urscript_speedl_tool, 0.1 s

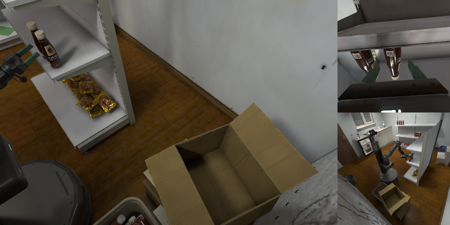R -659 589 836, 71 -31 63, -66 1 75, 80. Camera 1328, 0 79 61, 100 0 0

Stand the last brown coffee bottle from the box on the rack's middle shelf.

speedl(in_tool([-0.072, 0.001, -0.182, 0.00, 0.00, 0.00]), a=5)
rq_move(70)
